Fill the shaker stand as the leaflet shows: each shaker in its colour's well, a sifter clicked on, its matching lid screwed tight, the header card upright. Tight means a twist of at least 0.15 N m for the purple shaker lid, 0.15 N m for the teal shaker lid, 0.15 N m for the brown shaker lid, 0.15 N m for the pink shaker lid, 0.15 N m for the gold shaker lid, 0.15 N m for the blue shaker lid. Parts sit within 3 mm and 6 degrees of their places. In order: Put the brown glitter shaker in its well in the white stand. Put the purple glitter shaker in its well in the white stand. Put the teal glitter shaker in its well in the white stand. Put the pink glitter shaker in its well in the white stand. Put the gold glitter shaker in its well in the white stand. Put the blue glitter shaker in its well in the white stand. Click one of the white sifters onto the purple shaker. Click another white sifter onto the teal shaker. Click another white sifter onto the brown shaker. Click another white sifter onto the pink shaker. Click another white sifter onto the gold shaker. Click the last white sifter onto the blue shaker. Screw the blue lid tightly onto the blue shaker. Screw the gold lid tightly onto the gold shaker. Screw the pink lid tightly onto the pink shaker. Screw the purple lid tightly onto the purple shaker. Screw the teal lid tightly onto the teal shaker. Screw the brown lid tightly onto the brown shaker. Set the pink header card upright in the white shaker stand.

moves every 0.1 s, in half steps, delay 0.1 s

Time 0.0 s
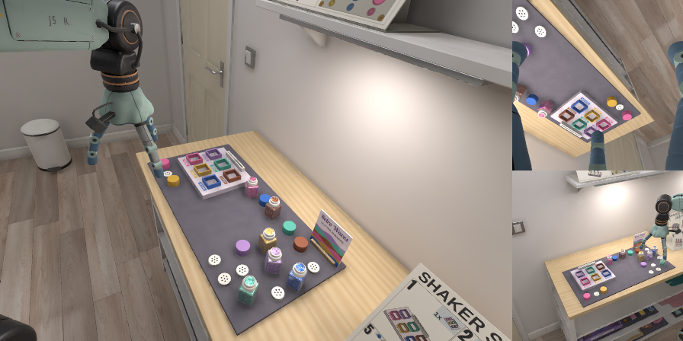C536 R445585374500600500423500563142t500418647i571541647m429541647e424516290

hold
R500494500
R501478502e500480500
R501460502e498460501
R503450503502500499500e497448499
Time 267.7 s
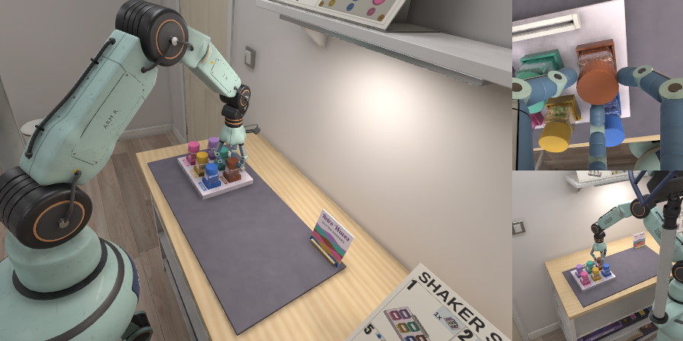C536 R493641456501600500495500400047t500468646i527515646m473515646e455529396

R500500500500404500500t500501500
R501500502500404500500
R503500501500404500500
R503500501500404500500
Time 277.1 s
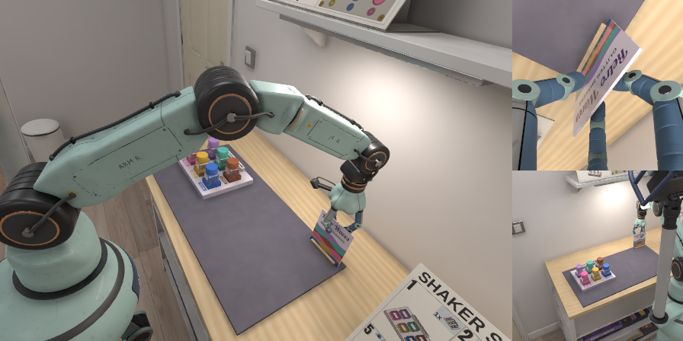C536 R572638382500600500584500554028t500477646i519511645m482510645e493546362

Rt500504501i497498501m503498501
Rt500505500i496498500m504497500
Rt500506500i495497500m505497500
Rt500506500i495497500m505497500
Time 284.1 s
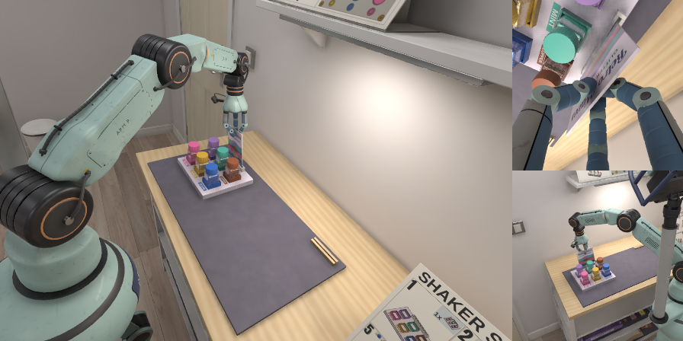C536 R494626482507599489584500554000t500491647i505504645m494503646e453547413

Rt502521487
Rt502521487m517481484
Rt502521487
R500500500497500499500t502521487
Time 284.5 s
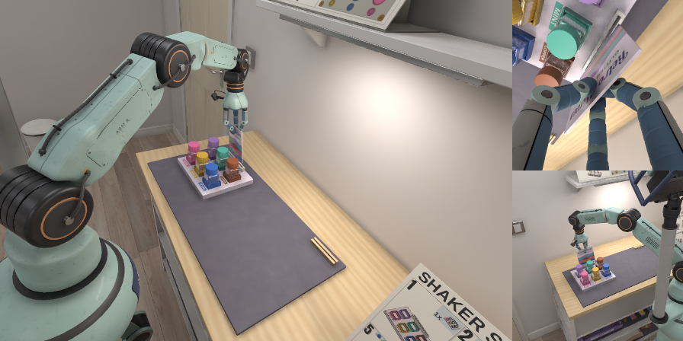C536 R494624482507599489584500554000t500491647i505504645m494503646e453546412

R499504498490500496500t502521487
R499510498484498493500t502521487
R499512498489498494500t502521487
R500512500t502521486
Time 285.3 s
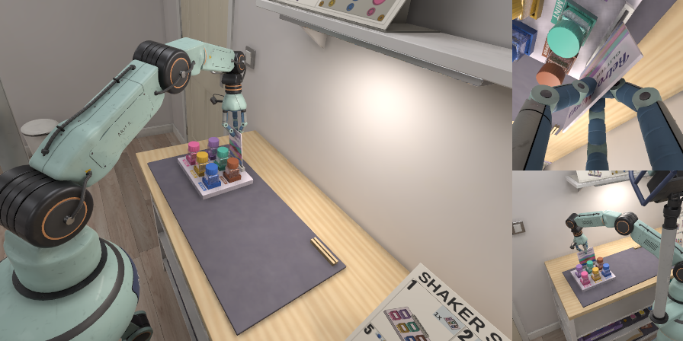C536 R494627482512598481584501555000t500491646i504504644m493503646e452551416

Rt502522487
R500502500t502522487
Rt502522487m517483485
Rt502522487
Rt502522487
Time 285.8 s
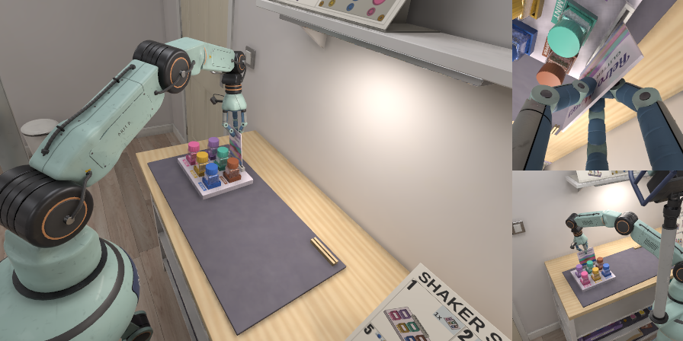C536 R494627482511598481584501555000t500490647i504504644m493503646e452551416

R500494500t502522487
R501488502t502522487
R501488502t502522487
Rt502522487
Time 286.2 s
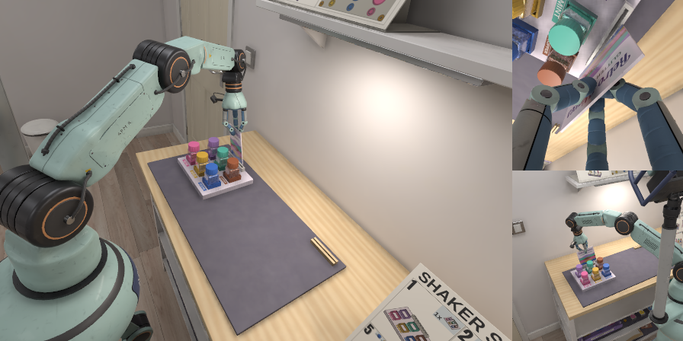C536 R495625482512598481584501555000t500490647i504504644m493502646e452550416

Rt502522487
Rt502522487
Rt502522487
R503504501507498506500t502522486
R506508504515496509500t502522486
R505510502514496507500t502522486
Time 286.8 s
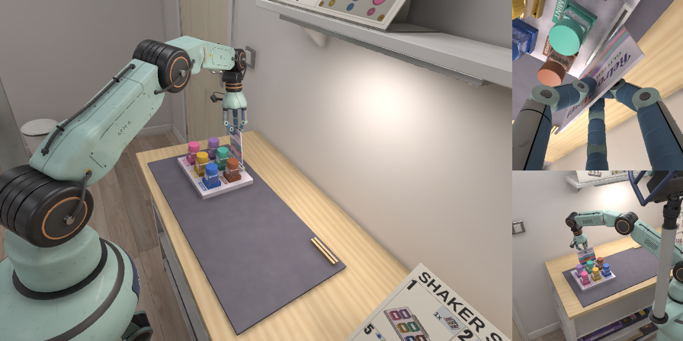C536 R495625482510598483583501555000t500490647i504504644m493502646e452550415

R502510499508498503500t502522486
R500512500t502522486
R497510503501500502500t502522486
R496506506t502522486
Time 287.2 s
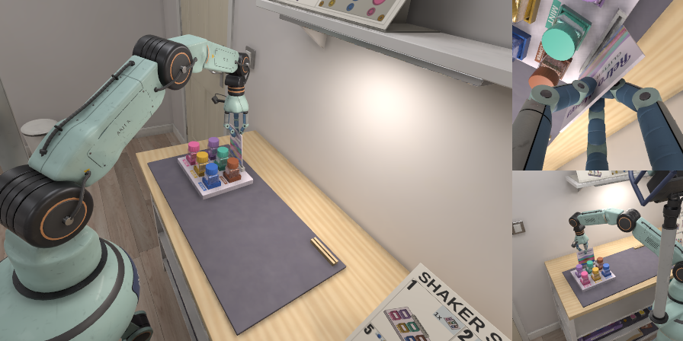C536 R495627482507599489582500557000t500490647i504504644m493502646e453547413

R496506506t502522486
R497510503t502522486
R499512498503500501500t502522486
R500500500500500500500t502522487m524489482
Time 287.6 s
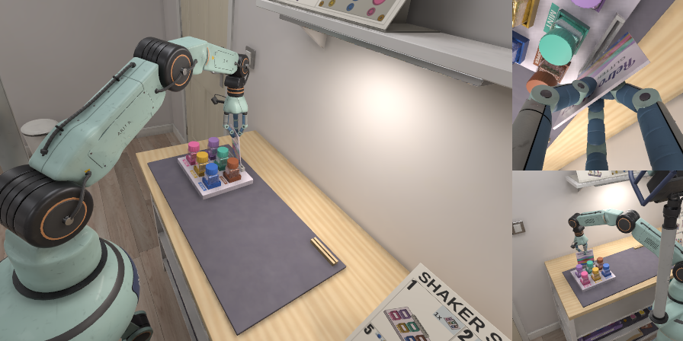C536 R494629484506599489582501557000t500490647i503505644m493502646e453548414

Rt502522486
Rt502522487
Rt502522487
Rt502522487
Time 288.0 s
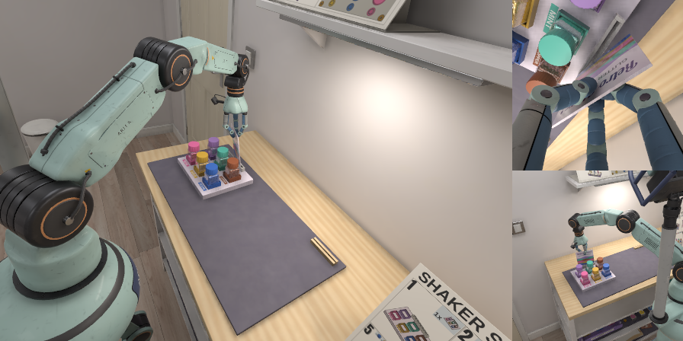C536 R494629484506599489582501557000t500491647i502506644m493502646e453548414

Rt502522487
R500498500t502522487
R501486502t502521487
R501472502t502521487
R501474502t502521486
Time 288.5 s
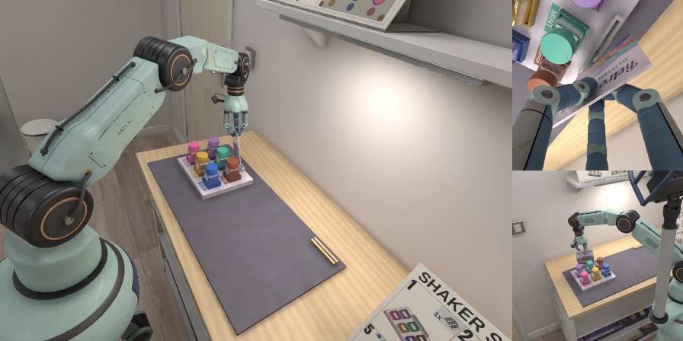C536 R495627484506599489582501557000t500491647i502506644m493502646e453548414

Rt502521487
Rt502521487
Rt502521487
Rt502521487
R504502498t502521487
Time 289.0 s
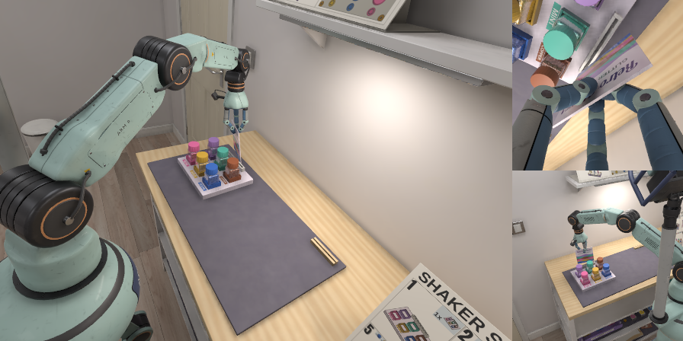C536 R495624484506599490582501557000t500491647i502506644m493502646e453548413

R505504496500498500500t502521487
R507508495t502521487
R503510497t502521487
R502510499t502521487
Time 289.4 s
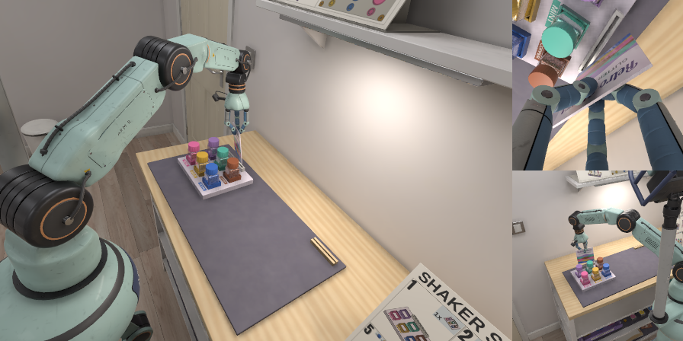C536 R496626483507599490582501558000t500491647i502506644m493502646e454548413

R500510500t502521487
R497508503t502521487
R493506505t502521487
R493506503t502521487
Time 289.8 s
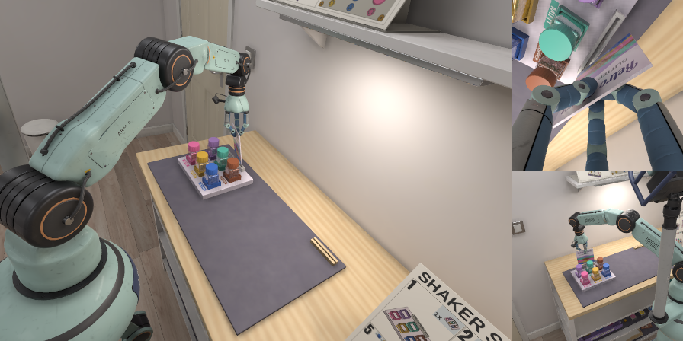C536 R495628483506599489582501558000t500491647i502506644m493502646e454548413

R497508499503500501500t502521487
R500510496t502521487
R501510493503500503500t502521487
R501500502500500500500t502521487
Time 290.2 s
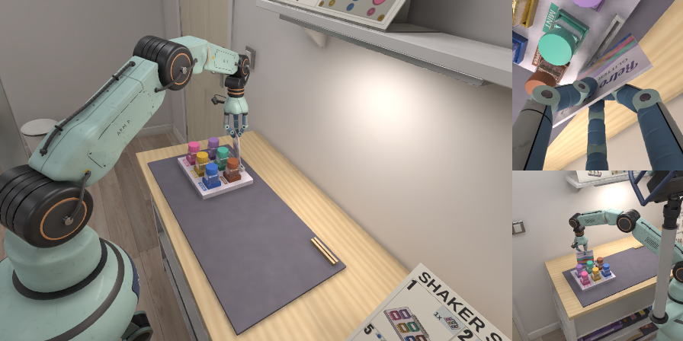C536 R495629483506599491582500558000t500491647i502506644m493502646e454548413

R500500504t502521487
Rt502521487
Rt502521487
Rt502521487
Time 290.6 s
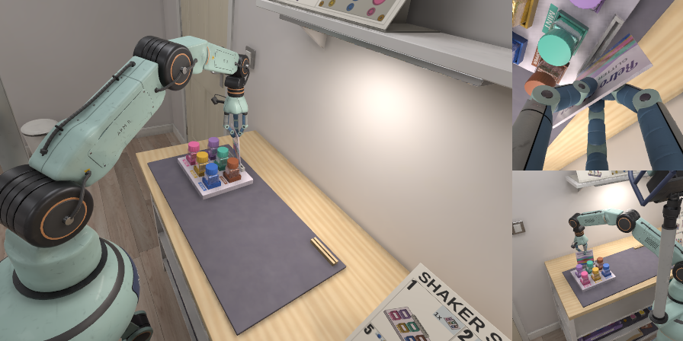C536 R494629484506599491582500558000t500491647i502506644m493503646e453548413

R500502500t502521487
R498500501501500502500t502521487
R498486501t502521487
R500474500t502521487
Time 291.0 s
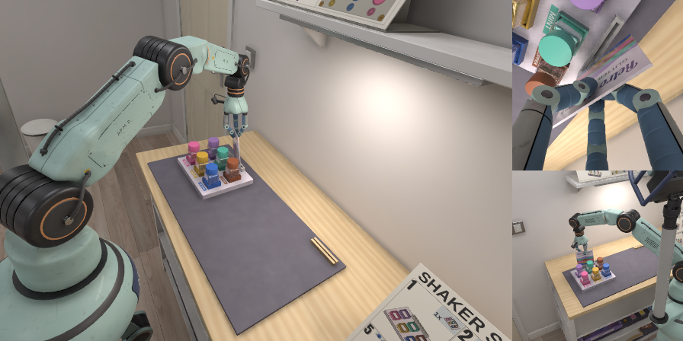C536 R494628484505599491582501558000t500491647i502506644m493503646e453548413

R500478500t502521487
Rt502521487
Rt502521487
Rt502521487
R499500498t502521487
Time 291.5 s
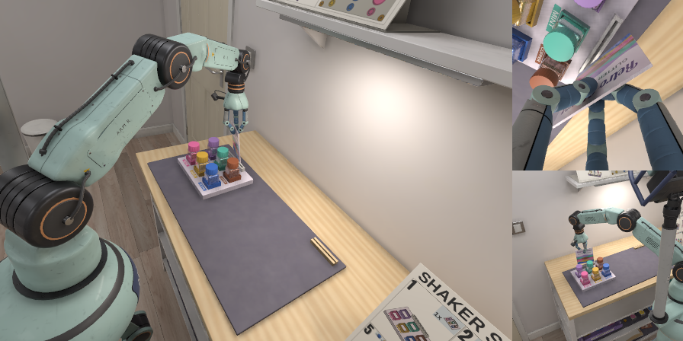C536 R494625484505599491582501558000t500491647i502506644m493503646e453547413

R500502496499500503500t502521487
R500504494495498504500t502521487
R500508494495498504500t502521487
R500510496497500503500t502521487
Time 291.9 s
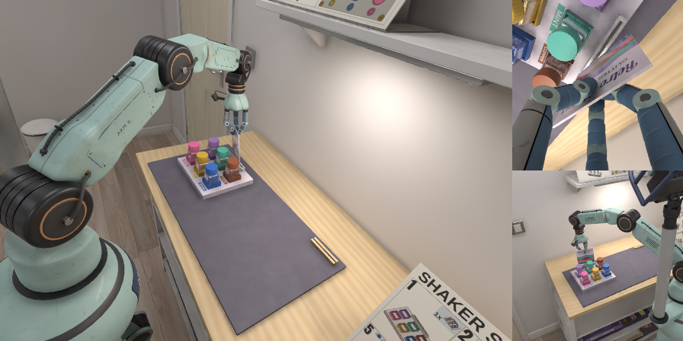C536 R494625483504599489581504558000t500491647i502506644m493503646e454547413

R499510498t502521487
R501510502t502521487
R498508505t502521487
R497506508t502521487
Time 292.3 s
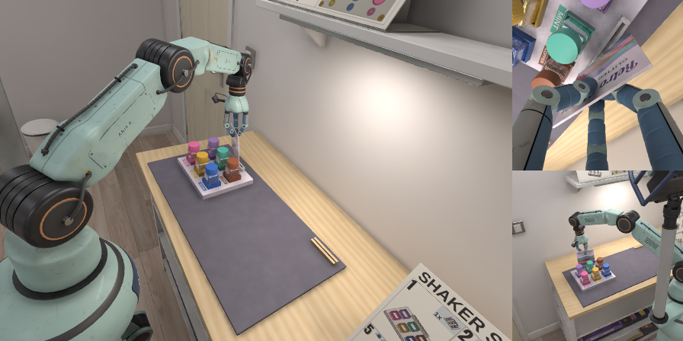C536 R494628483502599488581505558000t500491647i502506644m493503646e454549413

R498506505t502521487
R503508501503500501500t502521487
R500500500500500500500t502521487
Rt502521487
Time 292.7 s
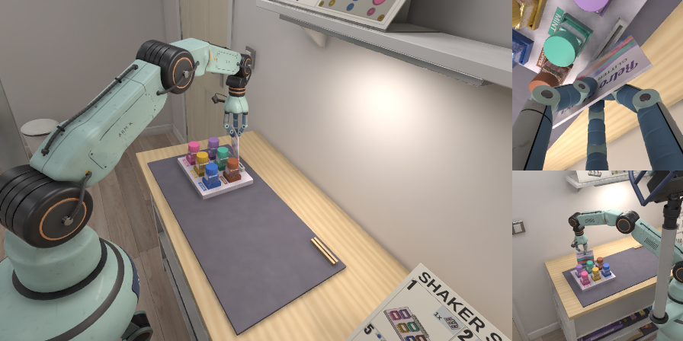C536 R494628483502599489581505558000t500491647i502506644m493502646e454550414

Rt502521487
Rt502521487
Rt502521487
Rt502521487
R501500502t502521487
R501488502t502521487
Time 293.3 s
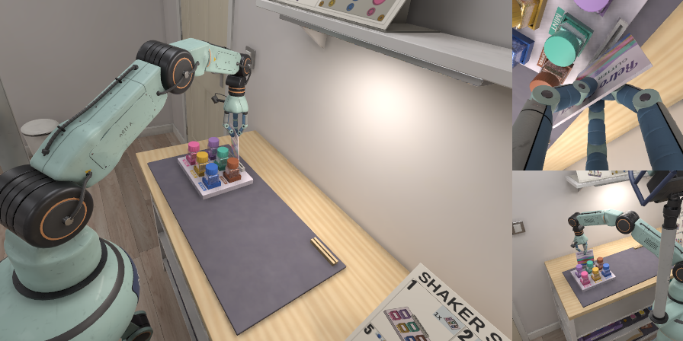C536 R494628483502599488581505558000t500491647i502506644m493503646e454550414

R501476502t502521487
R501478502t502521487
Rt502521487
Rt502521487
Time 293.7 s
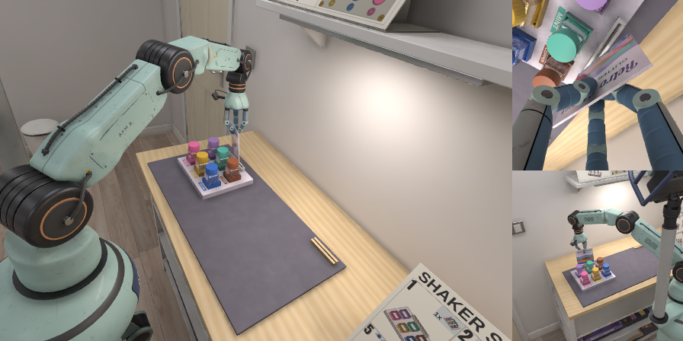C536 R494625484502599488581505558000t500491647i502506644m493503646e454550414

R500500500t502521487
Rt502521487
R501500497498494501500t502521487
R501502497499486503500t502521487
R501504497497484503500t502521487
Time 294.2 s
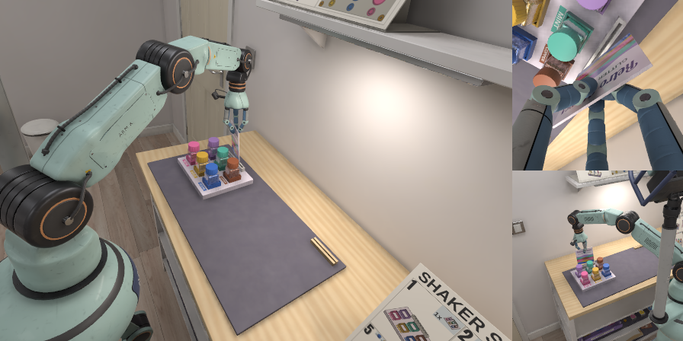C536 R494624484502599488580505559000t500491647i502506644m493503646e454550414

R501504497497482503500t502521487
R502504499498482505500t502521487
R504502498496482506500t502521487
R503502497495482504500t502521487
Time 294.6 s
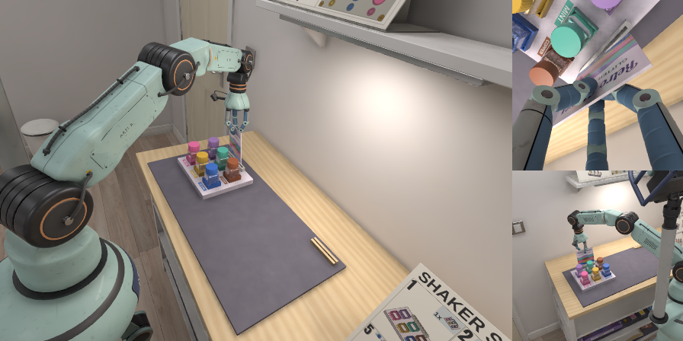C536 R494625483501599486572509569000t500491647i502506644m493503646e455552415

R501502497497482503500t502521487
R501502497499488503500t502521487
Rt502521487
R500500500t502521487
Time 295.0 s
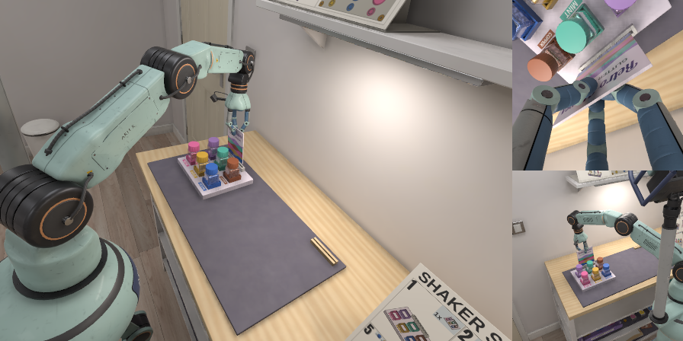C536 R495626483500599484562512577000t500491647i502506644m493503646e456554415

Rt502521487
Rt502521487
R501502502t502521487
R502506504t502521487
R502508504t502521487
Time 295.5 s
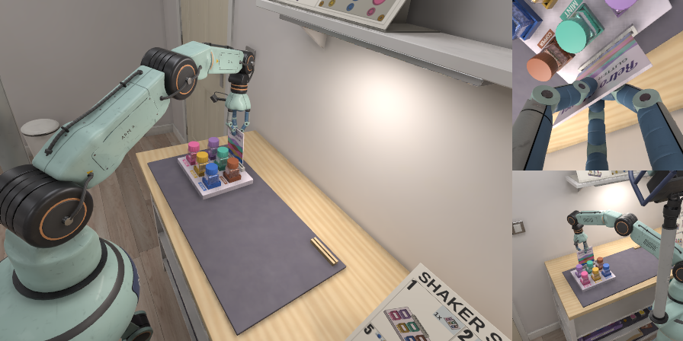C536 R495626483500599484562512577000t500491647i502506644m493503646e456554416

R501510502t502521487
R500510500t502521487
R499510503t502521487
R497508503t502521487
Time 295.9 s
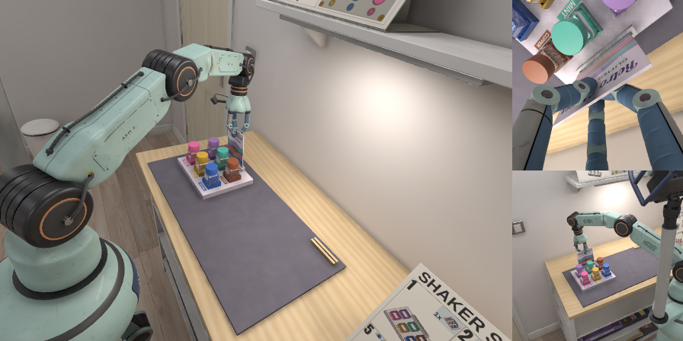C536 R495628483500599484562512577000t500491647i502506644m493503646e456555416

R498508501t502521487
R503508497503500501500t502521487
R504510494505500502500t502521487
R506510493506500504500t502521487
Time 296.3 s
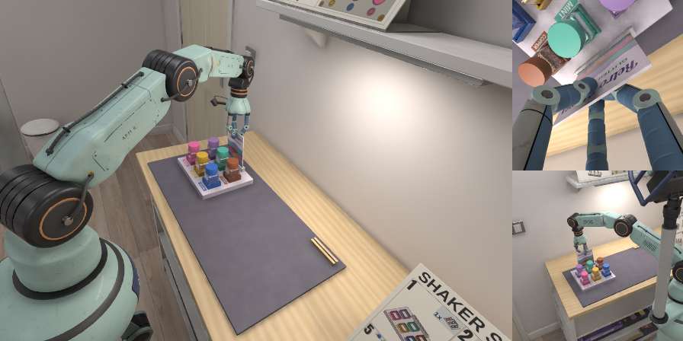C536 R495630483499599485562512577000t500491647i502506644m493503646e456555416

R504508494506502504500t502521487
R504508494506502504500t502521487
R502508495505500502500t502521487
R502508495503498503500t502521487
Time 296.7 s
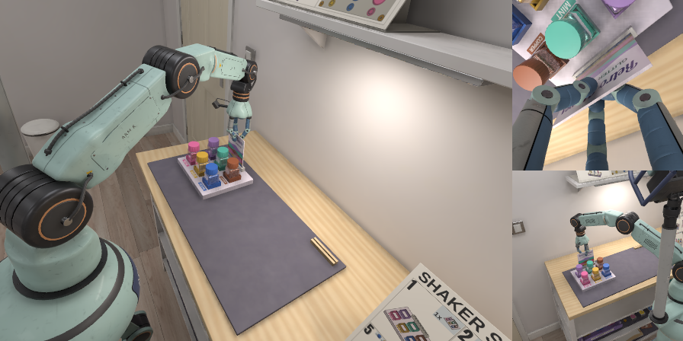C536 R496632482497599490563510577000t500491647i502506644m493503646e457552414

Rt502521487
Rt502521487
Rt502521487
Rt502521487
R500500500502502499500t501516490i487489489m518491487
R502500499504512498500t500506497i495496497m507497496
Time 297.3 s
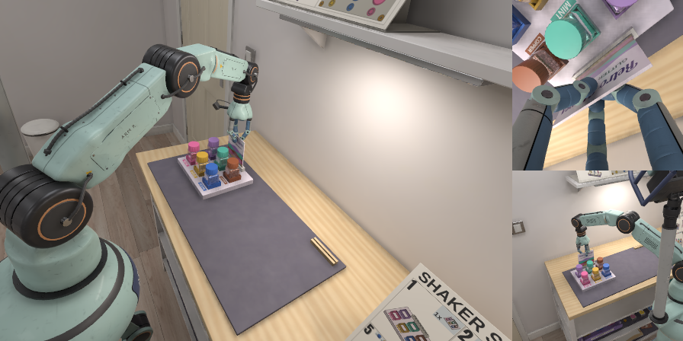C536 R496633482496599491562510578000t500491647i502506644m493503646e458552413

R502500499505524496500t500499500i501500500m499500500
R500500500507528495500t500497500i503501500m498501500
R500500500509528494500t500496500i503501500m497502500
R502500499509530494500
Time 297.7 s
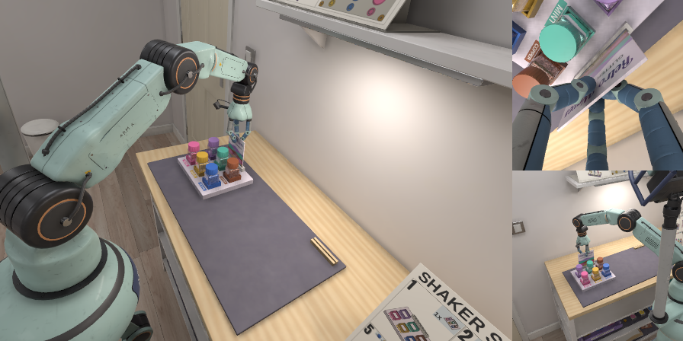C536 R496633482497600495573506569004t500488647i504507645m491504647e457548411

R499500498507526495500
R500500500506516498500i502500501m498501500
R500500500502506499500i504500501m499501500
Ri505500502m499501500
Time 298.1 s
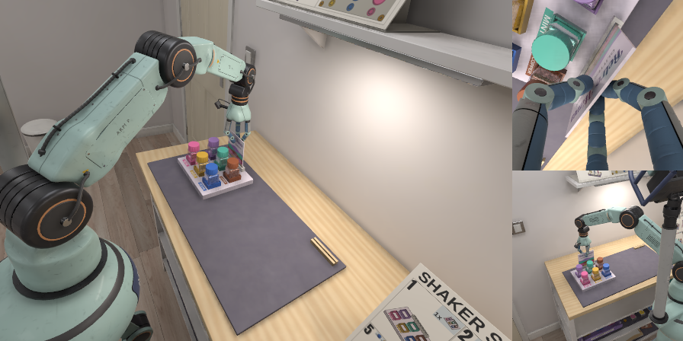C536 R496633482500600500584500555008t500486647i506507645m489505647e456544409

hold
Ri507502500m495504499
hold
Ri506502499m495503499
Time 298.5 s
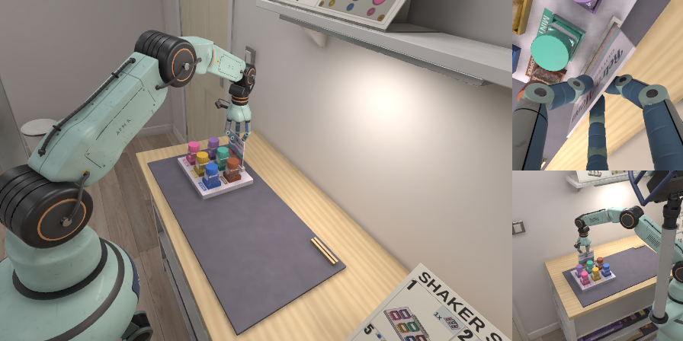C536 R496633482500600500584500554012t500486647i512508646m487507646e456544409

Ri506503500m494504500
Ri507504500m493504500
Ri507504501m493504501
Ri508505501m492505501
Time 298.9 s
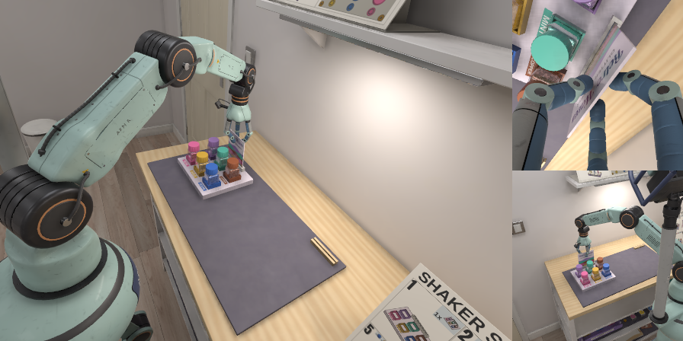C536 R496633482500600500584500554023t500486647i519511645m480511646e456544409

Ri508505501m492505501
Ri508505501m492505501
Ri508505500m492505500
Ri508504500m493504500
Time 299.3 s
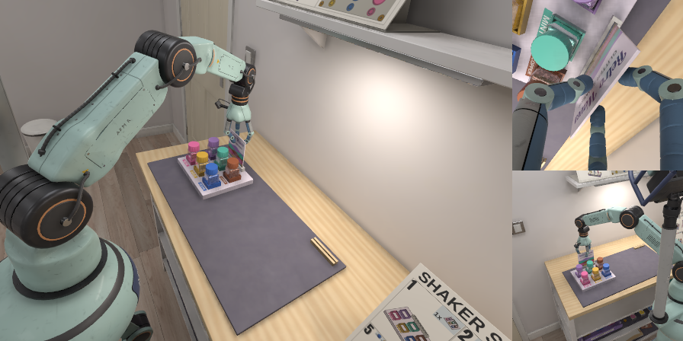C536 R496633482500600500584500554037t500486647i528516647m471517647e456544409

hold
hold
R497500497i501501500
R492494497
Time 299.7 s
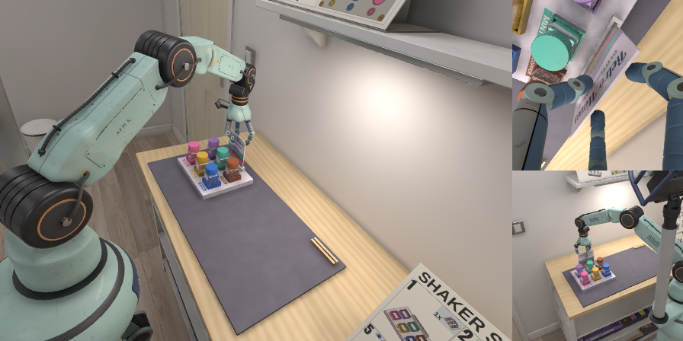C536 R496633482500600500584500554048t500486647i535520647m465521647e456544409

R493470499
R496448500
R500442500
R500450500
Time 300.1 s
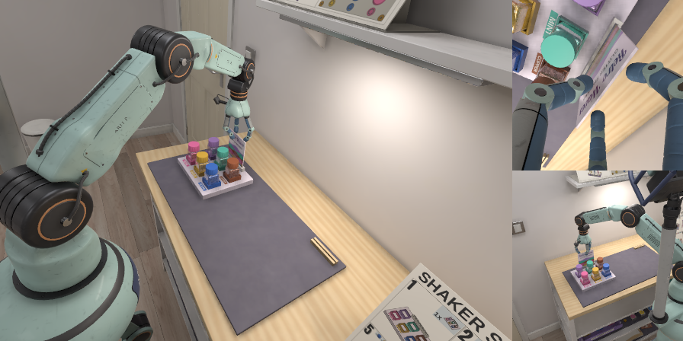C536 R495627481500600500584500554048t500486647i536521647m465521647e455541407

R501472502
hold
R500500500
hold
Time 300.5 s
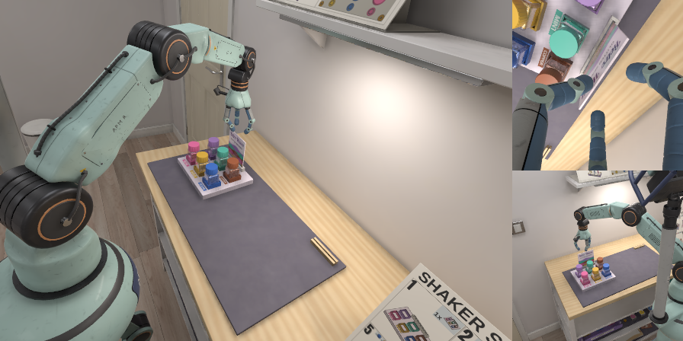C536 R495620481500600500584500554048t500486647i536521647m464521647e454539407

R498498496t500488500i493496500m507496500
R488494481t500476500i497498500m503498500
R475488460
R464478439
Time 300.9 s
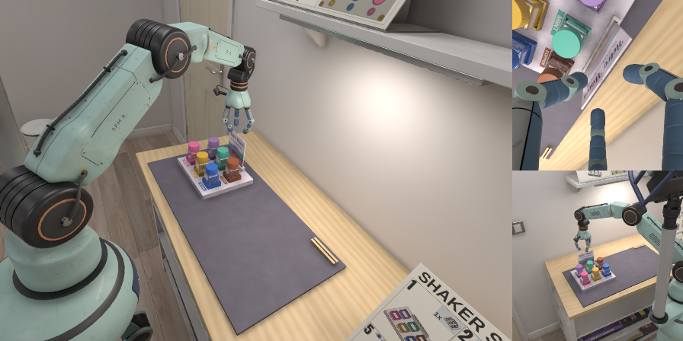C536 R494620480500600500584500554050t500474647i532518647m468519647e454537405

R458470424
R454472419
R455476421
R463478435
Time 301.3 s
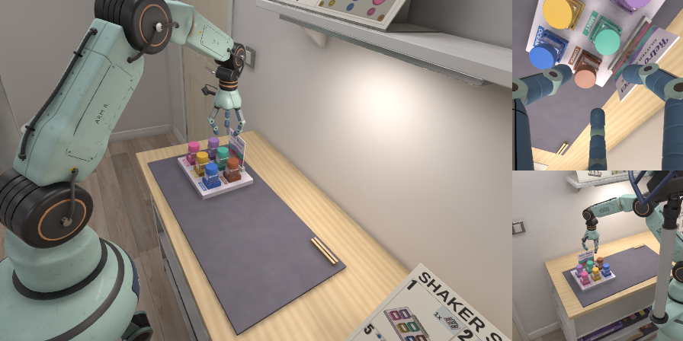C536 R485614464500600501584499554059t500462647i532519647m468519647e447521392

R473480450
R485488474
R494496491
hold
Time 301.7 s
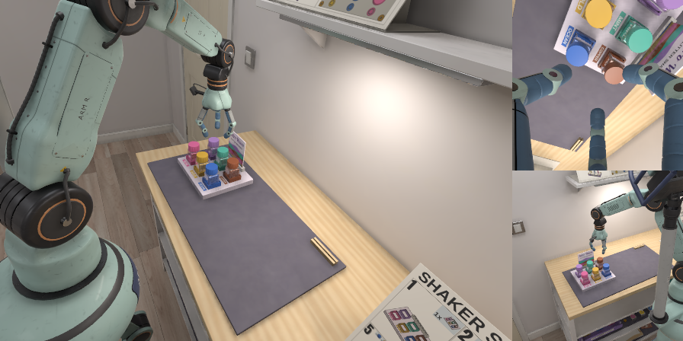C536 R479610453500600501584499554059t500462647i532519647m468519647e442514383

hold
R506526504t500505500i496498500m504498500
R512544513t500506498i493496498m507496498
R531524544t500504500i497498500m503498500
